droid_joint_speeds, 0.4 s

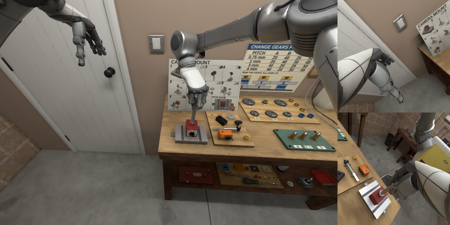R joints 118 34 -120 71 -34 105 16, 557 -76 181, 0 0 -100, -91 -41 0, 5, tips 17 40 134, 26 63 135, 6 60 134, -11 46 60. L joints 75 68 -24 119 80 -110 58, 586 293 353, 0 0 -100, -100 0 0, 104, tips 9 10 133, 25 -112 135, 7 -113 135, -11 -113 131. Torso joints 646. Base. Camera 142 7 484, 77 4 -64, 5 -100 0

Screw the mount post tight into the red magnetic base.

[-0.06, 0.48, -0.09, 0.40, 0.72, -0.92, 1.68, 1.00, 0.000, 0.008, -0.003, -0.001, -0.005, -0.001, 0.000, -0.002, 0.001, 0.000, 0.000, 0.000, -0.01, 0.01, 0.01, 0.00, 0.00, 0.00, 0.00, 0.00, 0.000, 0.000, 0.000, 0.000, 0.000, 0.000, 0.000, 0.000, 0.000, 0.000, 0.000, 0.000, 0.000, 0.000, 0.000, 0.000]
